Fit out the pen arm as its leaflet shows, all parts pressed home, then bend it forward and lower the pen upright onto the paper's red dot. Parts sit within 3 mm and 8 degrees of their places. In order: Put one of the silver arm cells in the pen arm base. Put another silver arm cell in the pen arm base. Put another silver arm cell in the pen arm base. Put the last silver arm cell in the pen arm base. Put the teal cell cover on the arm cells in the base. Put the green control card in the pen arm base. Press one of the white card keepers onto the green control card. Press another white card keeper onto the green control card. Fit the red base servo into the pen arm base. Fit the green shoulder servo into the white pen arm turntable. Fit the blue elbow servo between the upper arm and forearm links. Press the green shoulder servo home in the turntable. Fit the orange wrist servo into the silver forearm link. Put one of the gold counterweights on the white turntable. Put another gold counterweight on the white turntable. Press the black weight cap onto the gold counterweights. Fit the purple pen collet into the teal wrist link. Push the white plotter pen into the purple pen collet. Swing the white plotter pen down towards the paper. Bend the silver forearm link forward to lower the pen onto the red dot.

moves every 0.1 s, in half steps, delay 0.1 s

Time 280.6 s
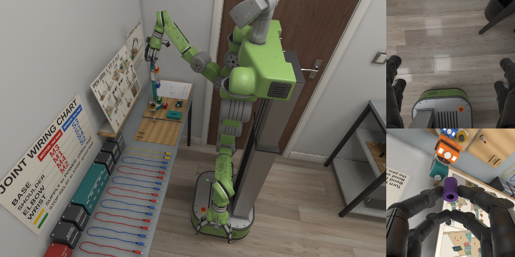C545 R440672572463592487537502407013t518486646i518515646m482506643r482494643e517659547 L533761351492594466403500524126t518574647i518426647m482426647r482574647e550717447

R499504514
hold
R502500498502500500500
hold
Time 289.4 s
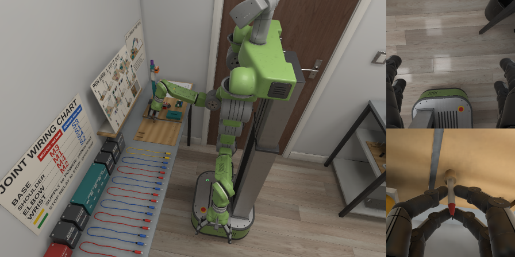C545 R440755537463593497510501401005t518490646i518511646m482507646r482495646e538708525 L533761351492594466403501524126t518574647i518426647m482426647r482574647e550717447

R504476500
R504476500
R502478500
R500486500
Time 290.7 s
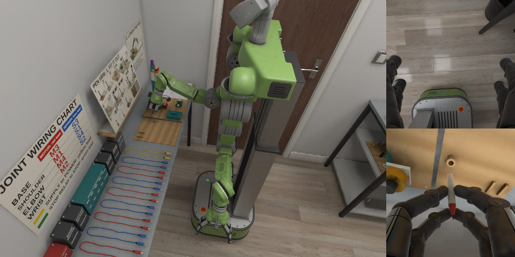C545 R441740538463593497510501401005t518491646i518512646m482507646r482495646e537705526 L533761351492594466403501524126t518574647i518426647m482426647r482574647e550717447

R504396502498500500500
R507394511
R508398521500502502500
R508404537500502504500
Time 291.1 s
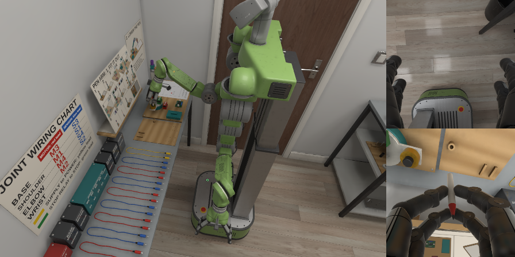C545 R441718539462592496510500400005t518491646i518512646m482507646r482495646e532697527 L533761351492594466403500524126t518574647i518426647m482426647r482574647e550717447

R511410549500500504500
R513410555499500506500
R512412557499502506500
R512414559499502506500
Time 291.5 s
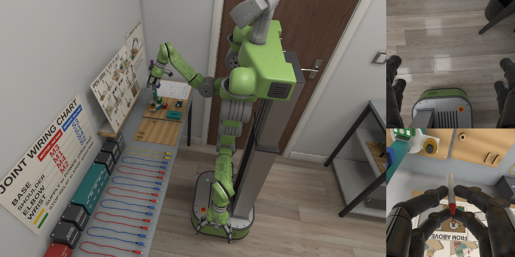C545 R443702548459591496509500400005t518491646i518512646m482507646r482495646e529689531 L533761351492594466403500524126t518574647i518426647m482426647r482574647e550717447

R512414557497502506500
R510412557497502506500
R504414559
R494416560500500498500
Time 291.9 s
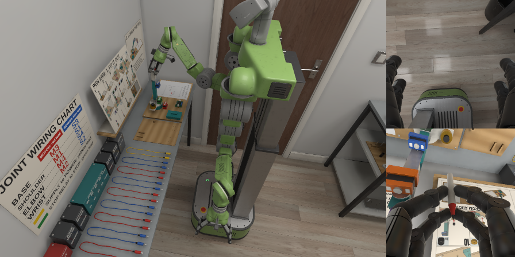C545 R445681561454589495508499400005t518491646i518512646m482507646r482495646e526679538 L533761351492594466403500524126t518574647i518426647m482426647r482574647e550717447

R486416557499500494500
R476418556497500490500
R471426551497500488500
R478456538499500490500
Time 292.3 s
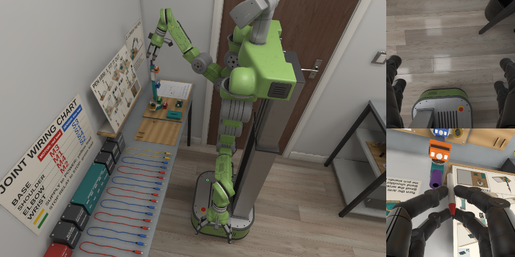C545 R443667572459591494508497400005t518491646i518512646m482507646r482495646e519660546 L533761351492594466403500524126t518574647i518426647m482426647r482574647e550717447

R488488523499502494500e485464513 Le500500502
R497504510
hold
R502500498502500500500
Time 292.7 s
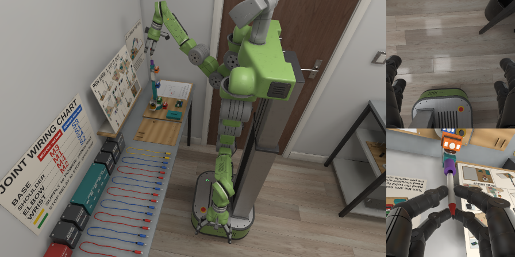C545 R439662578464593492507494400005t518491646i518512646m482507646r482495646e515649550 L533761351492594466403500524126t518574647i518426647m482426647r482574647e550717447

R502498498
hold
hold
R502502498
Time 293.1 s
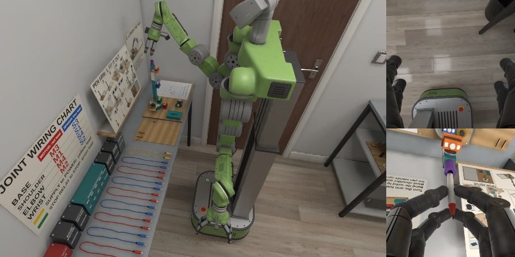C545 R439662578464593493507495400005t518491646i518512646m482507646r482495646e514649550 L533761351492594466403501524126t518574647i518426647m482426647r482574647e550717447

R502506498500500502500
R502510498e502510496
R502510498e504506496
R502510498e504504496
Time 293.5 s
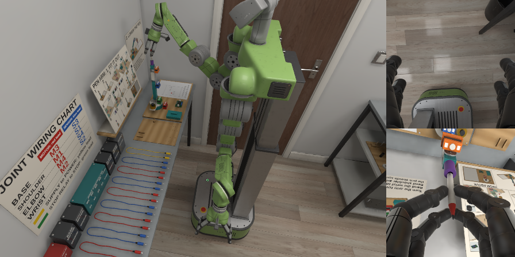C545 R439663578463593493507495400005t518491646i518512646m482507646r482495646e515651550 L533761351492594466403501524126t518574647i518426647m482426647r482574647e550717447

R502510498
R502510498
R502510498
R502508498
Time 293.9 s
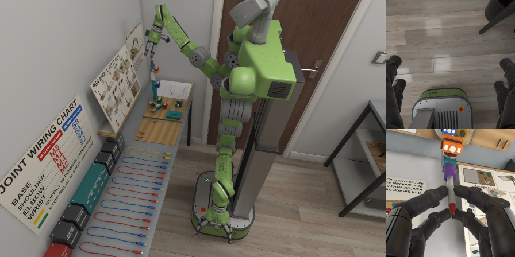C545 R439665578463593493507495400005t518491646i518512646m482507646r482495646e516652549 L533761351492594466403501524126t518574647i518426647m482426647r482574647e550717447

R502508500
hold
hold
hold
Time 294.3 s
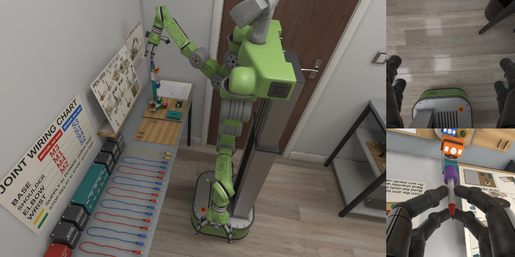C545 R439667578463593493508495400005t518491646i518512646m482507646r482495646e516653549 L533761351492594466403500524126t518574647i518426647m482426647r482574647e550717447

Rt500508497i500488495m500489495r500512495
Rt500513494i500480491m500482490r500519490
Rt500515493i500477489m500479489r500522488
Rm500479489
R502500498m500479489
R502502498t500515492r500521488
R502506498
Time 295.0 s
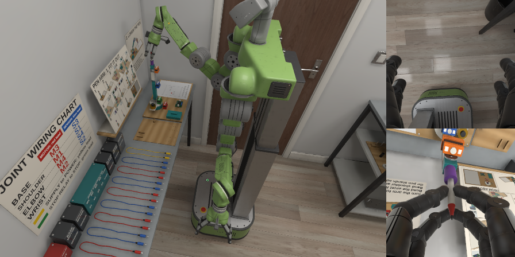C545 R439667578463593493507495400003t518491646i518510646m482506646r482496646e516653549 L533761351492594466403500524126t518574647i518426647m482426647r482574647e550717447

R502506498
R502506500
hold
hold
R502502500
